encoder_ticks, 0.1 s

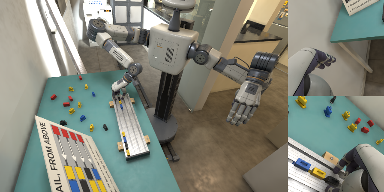R joints 106 23 -120 121 -113 91 -38, 470 -116 44, 0 0 -100, 73 -68 0, 14, tips 15 26 124, 15 68 125, 7 44 71, -10 41 63, -21 39 57. L joints -8 74 47 119 81 -96 18, 407 463 240, 0 0 -100, -100 0 0, 96, tips 15 12 123, 21 -106 124, 4 -106 125, -13 -107 122, -28 -104 102. Torso joints 654. Base. Camera 973 347 663, -66 -37 -66, -54 84 7
3257,2311,687,3423,764,3084,1615,14,15,26,124,15,68,125,7,44,71,-10,41,63,-21,39,57,1955,2895,2579,3407,2966,959,2250,96,15,12,123,21,-106,124,4,-106,125,-13,-107,122,-28,-104,102,654,0,0,2048

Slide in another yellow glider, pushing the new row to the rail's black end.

3278,2327,697,3426,780,3087,1592,14,15,26,124,15,68,125,6,44,73,-10,40,65,-21,38,58,1955,2895,2579,3408,2966,958,2251,96,15,12,123,21,-106,124,4,-106,125,-13,-107,122,-28,-104,102,654,0,0,2048
